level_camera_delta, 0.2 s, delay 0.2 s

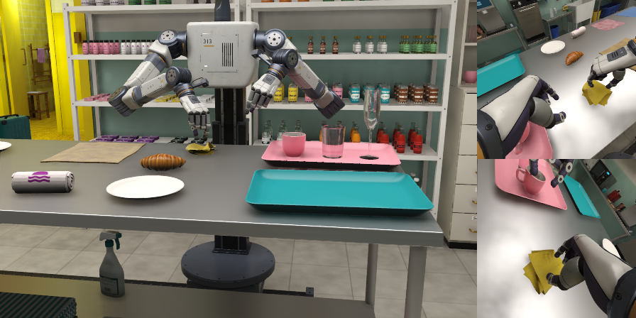R -137 322 1688, 0 100 0, 63 0 -77, 24, tips 15 19 124, 16 74 125, 7 43 74, -10 40 66, -21 39 59. L 38 236 1680, -40 91 14, 34 1 94, 17, tips 15 -24 125, 15 -70 126, 6 -43 74, -10 -40 66, -21 -39 59. Base. Camera 1288, 0 24 97, 100 1 0

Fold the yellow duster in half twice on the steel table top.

R505514496500478500500t500500500i500500500m500500500r500500500l500500500 L500500500500500500499t500500500i500500500m500500500r500500500l500500500 B500500500
